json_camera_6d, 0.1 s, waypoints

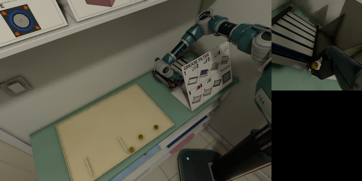R 258 -48 988, 7 65 76, 94 -29 16, 17, tips 14 25 125, 17 70 126, 6 45 70, -10 41 62, -21 41 56. Base. Camera 1649, -7 -65 -76
{"arm": {"position": [0.258, -0.048, 0.988], "rotation": [-0.323, -0.703, 0.634, 0.944, -0.291, 0.157], "gripper": 0.017, "thumb": [0.014, 0.025, 0.125], "index": [0.017, 0.070, 0.126], "middle": [0.006, 0.045, 0.070], "ring": [-0.010, 0.041, 0.062], "little": [-0.021, 0.041, 0.056]}, "base": [0.000, 0.000, 0.000]}

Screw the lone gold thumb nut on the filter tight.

{"arm": {"position": [0.258, -0.048, 0.988], "rotation": [-0.334, -0.700, 0.631, 0.940, -0.296, 0.169], "gripper": 0.009, "thumb": [-0.003, 0.032, 0.125], "index": [0.032, 0.063, 0.126], "middle": [0.006, 0.045, 0.069], "ring": [-0.010, 0.041, 0.062], "little": [-0.021, 0.041, 0.056]}, "base": [0.000, 0.000, 0.001]}
